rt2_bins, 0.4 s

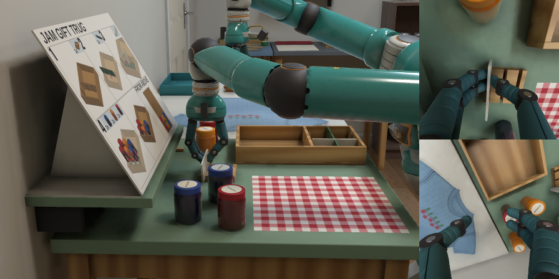R 523 -254 177, 0 0 -100, 38 93 0, 58, tips 0 -38 145, 12 37 146, -12 37 146. L 592 -19 39, 1 0 -100, -100 5 -1, 0, tips 0 8 144, 12 -7 146, -12 -7 146. Base. Camera 508 1115 427, 6 -95 -29, -100 -6 -1

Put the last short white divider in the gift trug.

0 128 128 128 128 128 128 137 128 128 128 128 128 128 128 128 128 120 123 153 129 127 145 255 128 128 128 128 128 128 128 128 128 128 128 128
